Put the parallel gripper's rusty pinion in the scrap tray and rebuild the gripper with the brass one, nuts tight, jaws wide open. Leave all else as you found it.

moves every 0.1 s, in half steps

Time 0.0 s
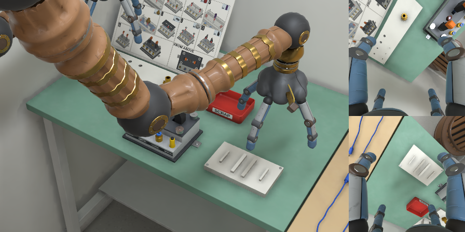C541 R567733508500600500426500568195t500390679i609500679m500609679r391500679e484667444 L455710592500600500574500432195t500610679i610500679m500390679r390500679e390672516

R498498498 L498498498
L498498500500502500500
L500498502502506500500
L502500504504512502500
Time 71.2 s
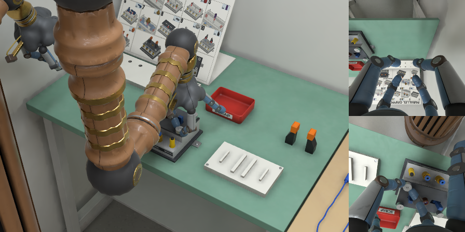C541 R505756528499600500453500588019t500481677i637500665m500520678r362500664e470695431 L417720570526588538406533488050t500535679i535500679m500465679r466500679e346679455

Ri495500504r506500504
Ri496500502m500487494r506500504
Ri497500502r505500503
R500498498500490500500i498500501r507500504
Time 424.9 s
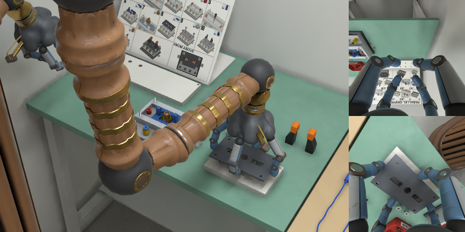C541 R550762503499600499417500556163t500416679i550501678m501599680r441502678e475694431 L417720569526588538406533488050t500535679i535500679m500465679r466500679e346679455

hold
hold
R498490500
R496482500
R494466501
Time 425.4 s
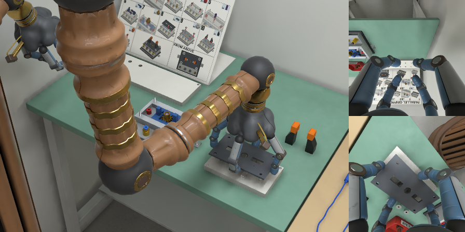C541 R550760504499600500417500556163t500416679i550502678m501599680r441502678e475694431 L417720569526588538406533488050t500535679i535500679m500465679r466500679e346679455

R493452505
R485444513
R474442520i475503491m500466503
R459456528
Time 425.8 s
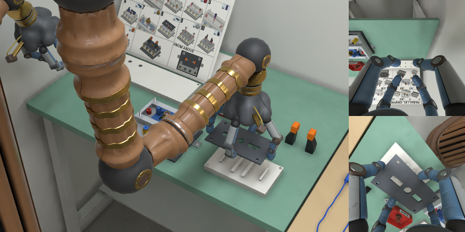C541 R545748507500600500417500556163t500416679i550502678m501599680r440502678e475694432 L417720569526588538406533488050t500535679i535500679m500465679r466500679e346679455

R446478539
R442494543
R442500543
R442498541
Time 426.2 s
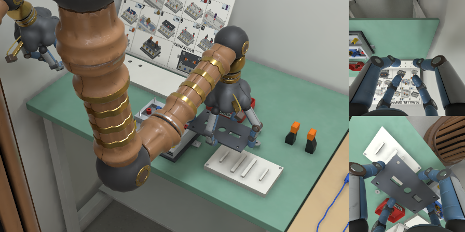C541 R533747517500600499417500556163t500417679i550502678m501599680r440502678e474694433 L417720570526588538406533488050t500535679i535500679m500465679r466500679e346679455

R440496541
R442496543
R442498543
R442498543
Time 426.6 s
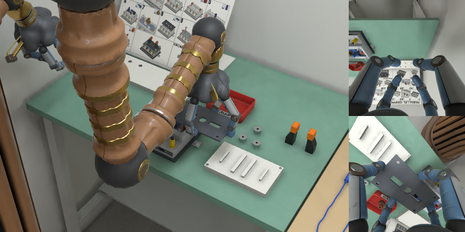C541 R520747526500600499417500556163t500417679i550502678m501599680r440502678e473694435 L417720570526588538406533488050t500535679i535500679m500465679r466500679e346679455

R442498543
R442498543
R442498543
R440498543i475503491r525502494
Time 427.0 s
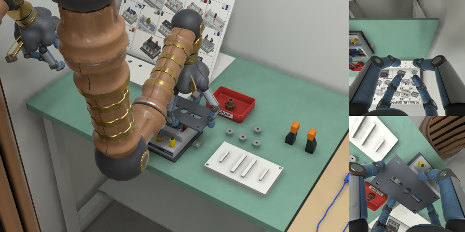C541 R507747536500600499417500556163t500417679i550502678m501599680r440502678e473693439 L417720570526588538406533488050t500535679i535500679m500465679r466500679e346679455

R440500541502498500500
R447506535
R457518528
R474522518
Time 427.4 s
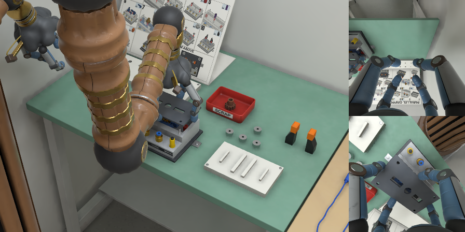C541 R497749543500600499417500556163t500417679i550503678m501600680r440503678e472693444 L417720570526588538406533488050t500535679i535500679m500465679r466500679e346679455

R491520505t501521499i474503490
R502512498
hold
hold
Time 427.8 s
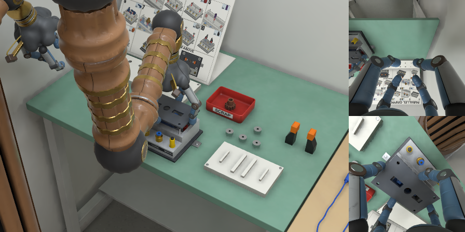C541 R496752544500600500417500555163t500417679i550503678m500600679r440503678e472693444 L417720570526588538406533488050t500535679i535500679m500465679r466500679e346679455

hold
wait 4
R500496496t501520499i474503491r524502493
hold
hold
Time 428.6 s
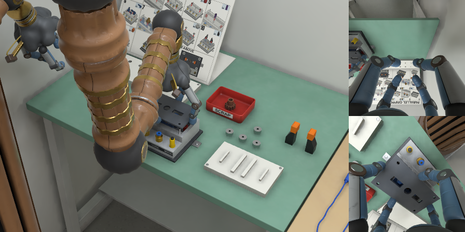C541 R497752544500600500417500555163t500417679i549503678m500600679r440503678e472693444 L417720570526588538406533488050t500535679i535500679m500465679r466500679e346679455

hold
R500500496
hold
R500500496
R500500496t501519500m501465503
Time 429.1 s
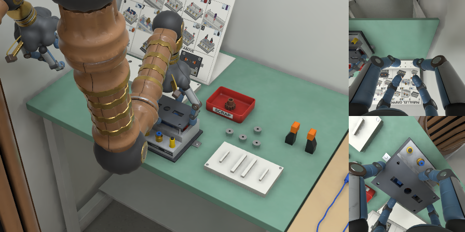C541 R497753544500600500417500555163t500417679i549503678m500600679r440503678e472693443 L417720570526588538406533488050t500535679i535500679m500465679r466500679e346679455

R500502496
R498502496
R498502496500498500500
R500502498
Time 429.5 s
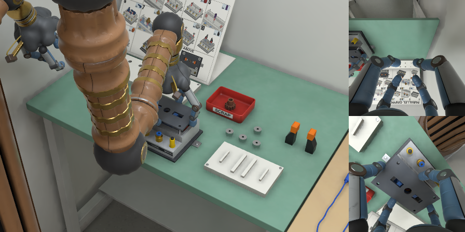C541 R497754543500600500416500555163t500417679i550503678m500600679r440503678e472693443 L417720570526588538406533488050t500535679i535500679m500465679r466500679e346679455

R500502498
R500502498
Rt501519499i474504490r523502494
Rt501519499
Rt501519499
Rt501518500
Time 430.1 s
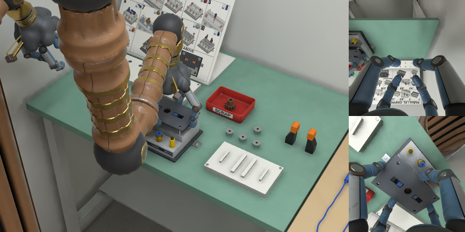C541 R497754544500600500416500555163t500418679i549504678m500601679r440504678e472693443 L417720570526588538406533488050t500535679i535500679m500465679r466500679e346679455

R498498498
hold
R498500498500502500500
R498502498t501518499r523502494
R500502498t501518499i473504490
R500502498t501518500
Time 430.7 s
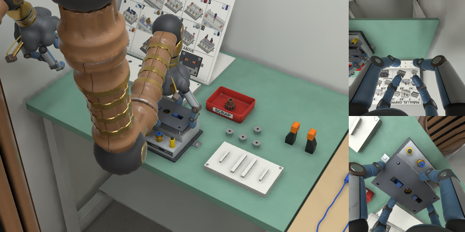C541 R497755544500600499417500556163t500418679i549504678m500601679r440504678e472693443 L417720570526588538406533488050t500535679i535500679m500465679r466500679e346679455

R500504498t501518500
R498504496t501518500
R498504496t501518499
R500504498t501518499
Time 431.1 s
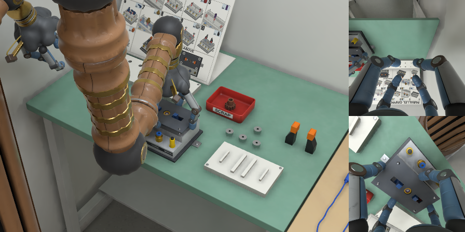C541 R497757543500600499417500555163t500418679i549504678m500601679r440504678e472693443 L417720570526588538406533488050t500535679i535500679m500465679r466500679e346679455

R500504498t501518500
R500504498t501517500r523503494
R498504498t501517500
R498504498t501517499
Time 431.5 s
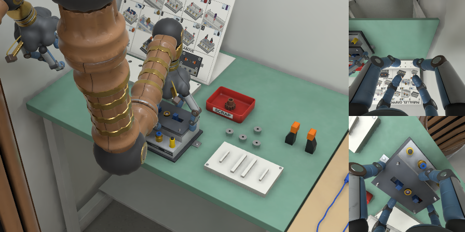C541 R497758544500600499417500556163t500418679i549504678m500601679r440504678e472693443 L417720570526588538406533488050t500535679i535500679m500465679r466500679e346679455

R500504498t501517499
R500504498t501517500
R500502498t501517500
R500502498t501517500r522503494
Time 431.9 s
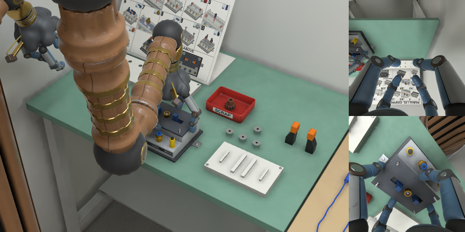C541 R497759544500600499417500555163t500418679i549504678m500601679r440504678e472693443 L417720570526588538406533488050t500535679i535500679m500465679r466500679e346679455

Rt501517500
R500500496t501517500m501463503
R500502496t502517500m501464503
Rt502517500
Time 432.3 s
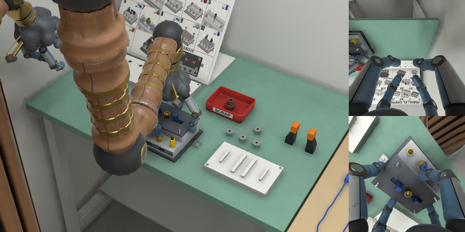C541 R497760544500600500417500555163t500418679i549505678m500601679r440505678e472693443 L417720570526588538406533488050t500535679i535500679m500465679r466500679e346679455

R498504498t502517500
Rt502517500
R500498498500500500500t502517500m501463503
Rt502517500
Rt502516499i473504490m501465503
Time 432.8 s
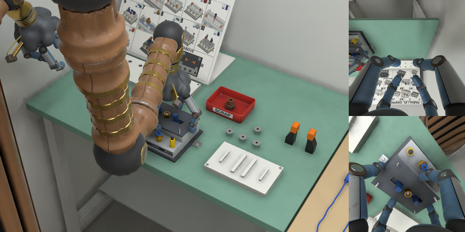C541 R497760544499600500417500556163t500418679i549505677m500601679r440505678e472693443 L417720570526588538406533488050t500535679i535500679m500465679r466500679e346679455

Rt502516499
Rt502516500m501464503
Rt502516500
Rt501511500i482502494m501476503r514502497
R496500502t500502500i496501499m500495501r504500499
R493500505t500499500i501500500m500501500r499500500
R493500507t500499500i501500500m500502500r499500500
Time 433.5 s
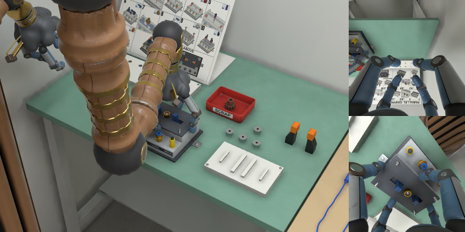C541 R496760544499600500417500556165t500416678i550504678m500601679r439504678e472693443 L417720569526588538406533488050t500535679i535500679m500465679r466500679e346679455

R495498508t500499500i501501500m500502500r498501500
R495496508t500499500i502501500m500503500r498501500
R495494506t500496500i509500500m500506500r491499500
R498490504t500491500i523498500r480497500
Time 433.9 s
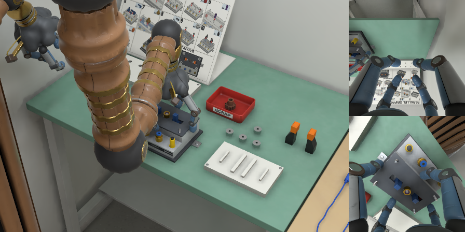C541 R496760545500600499417500556173t500412678i554504678m500605679r437505678e472693444 L417720570526588538406533488050t500535679i535500679m500465679r466500679e346679455

R498484502t500486500i534497500m500504500r470497501
R498476500t500481499i536497500r470497500
R500466498t500485500i533498500r475498500
R502458496t500496501i520499500
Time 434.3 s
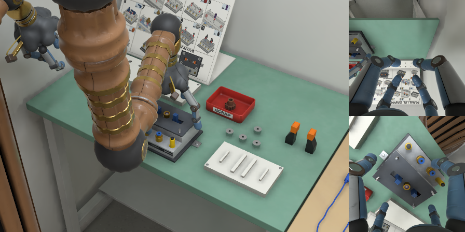C541 R496755546500600500417500556195t500391678i596501679m500610679r401501679e472693445 L417720570526588538406533488050t500535679i535500679m500465679r466500679e346679455

R502460496
R500478498t500505501
hold
hold
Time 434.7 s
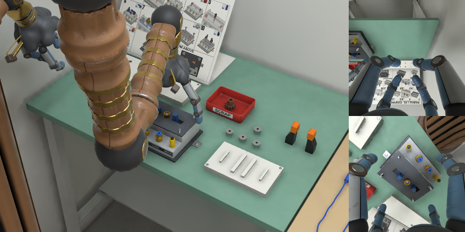C541 R496749546500600500417500556195t500394679i606500679m500610679r394500679e473692445 L417720570526588538406533488050t500535679i535500679m500465679r466500679e346679455

hold
R502492496500496500500t500503500i496500500m500496500r504500500
R509484495500492500500t500509500i491500500m500490500r509500500
R523480494500486500500t500511500i488500500m500488500r511500500
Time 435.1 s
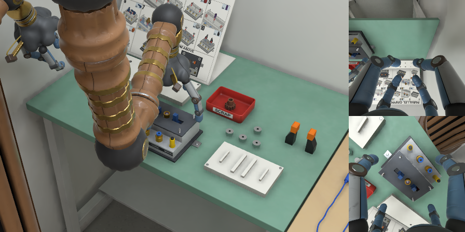C541 R497748545500600500415500553187t500399679i601500679m500605679r399500679e473692445 L417720570526588538406533488050t500535679i535500679m500465679r466500679e346679455

R535482495500480500500t500508500i489500500m500489500r511500500
R547488494500476500500t500505500i489500500m500489500r511500500
R555496493500472500500t500504500i488500500m500489500r511500500
R559500493500470500500t500505500i488500500m500489500r511500500
